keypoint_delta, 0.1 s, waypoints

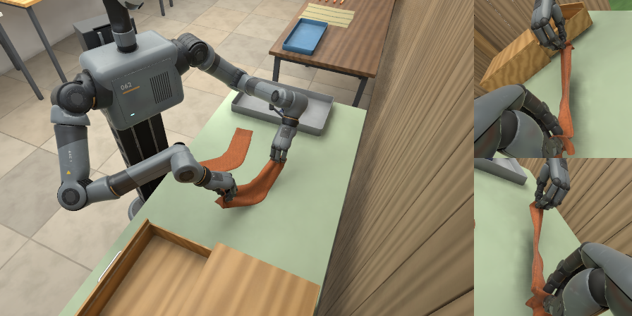R -44 878 617, 6 100 1, 97 -6 22, 0, tips 18 42 121, 24 58 124, 6 57 123, -13 53 121. L 156 884 794, -3 100 -5, 38 6 92, 0, tips 18 -43 121, 24 -58 124, 6 -57 124, -13 -53 121. Base. Camera 988, 0 75 66, 100 0 0

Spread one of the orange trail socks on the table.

R500500500500500500500500500t501510496i499491497m500499499r500500500 L501500500501500504498500496t501491496i499509497m500503499r500500500 B494500502
